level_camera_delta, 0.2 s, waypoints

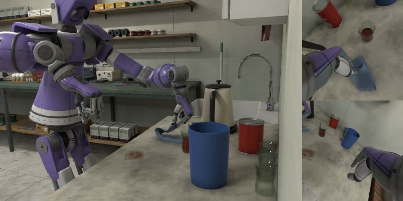R -186 210 789, 0 100 0, 97 0 -22, 11, tips 15 28 124, 15 65 125, 7 43 74, -10 40 66. L 98 344 1163, -46 86 21, -79 -51 35, 0, tips 15 -39 125, 17 -52 126, 6 -45 63, -10 -43 55. Camera 415, -1 20 98, 100 4 0

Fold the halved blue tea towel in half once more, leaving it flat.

R500500500t500500500i499500500m500500500r500500500 L509502493501495505500t502475490i504526488m500500501r500501501
